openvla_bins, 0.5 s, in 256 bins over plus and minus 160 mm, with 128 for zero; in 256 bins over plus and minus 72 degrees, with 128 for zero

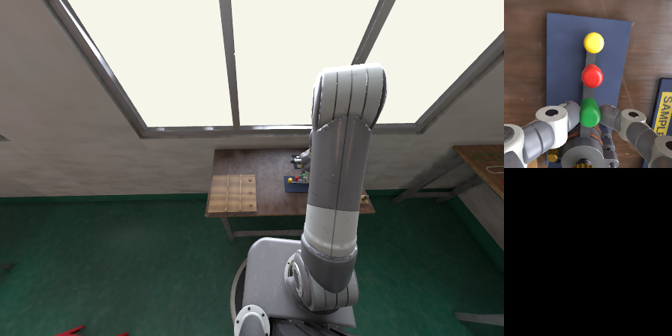R 278 40 895, 0 57 82, -1 -82 57, 14, tips 0 -19 175, 30 95 176, 0 19 177, -30 100 174. Base. Camera 1595, 0 -59 -81

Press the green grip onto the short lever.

127 125 124 128 128 128 24 128 106 138 128 128 128 128 162 146 128 128 128 128 128 128
